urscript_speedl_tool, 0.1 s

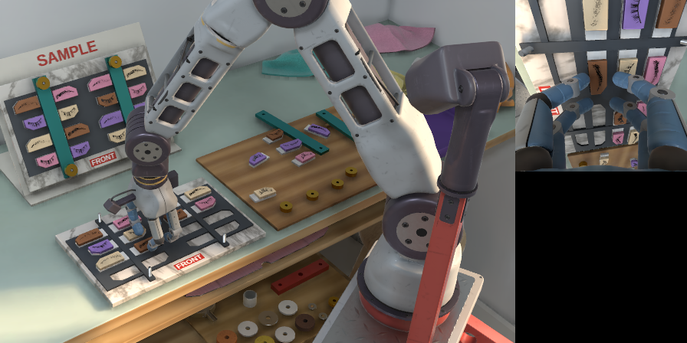R -144 1008 1177, -1 98 17, -61 -14 78, 28, tips 18 -21 146, 18 22 147, -18 19 146, -18 -19 145. Base. Camera 1051, 3 59 81, 100 -5 0

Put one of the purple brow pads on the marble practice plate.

speedl(in_tool([-0.060, 0.031, -0.074, 0.17, -0.17, 1.08]), a=5)
rq_move(193)
set_thumb([0.000, 0.000, 0.000])
set_index([0.000, 0.000, 0.000])
set_middle([0.000, 0.000, 0.000])
set_ring([0.000, 0.000, 0.000])
set_base([0.000, 0.000, 0.00])
